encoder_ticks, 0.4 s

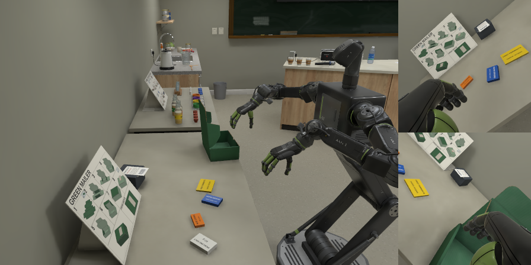R joints 51 69 -45 132 52 -76 50, 443 -247 1005, 12 1 -99, 98 14 12, 88, tips 15 -5 124, 21 98 126, 4 99 125, -12 99 121, -27 98 106. L joints 56 71 -51 132 53 -73 51, 444 253 1003, 12 -2 -99, -98 14 -12, 70, tips 15 -4 125, 21 -89 126, 4 -89 126, -13 -90 122, -27 -92 108. Torso joints 423. Base. Camera 890 1274 1610, -13 -92 -38, -99 14 -1
2632,2830,1536,3555,2641,1186,2613,88,15,-5,124,21,98,126,4,99,125,-12,99,121,-27,98,106,2685,2853,1470,3551,2650,1218,2626,70,15,-4,125,21,-89,126,4,-89,126,-13,-90,122,-27,-92,108,423,0,0,2048

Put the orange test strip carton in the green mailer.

2630,2832,1536,3553,2642,1190,2611,88,15,-4,124,21,97,126,4,99,125,-12,99,121,-28,98,105,2688,2847,1469,3552,2648,1210,2629,70,15,-4,124,21,-89,126,4,-89,126,-13,-90,122,-27,-92,108,423,-7,54,2051
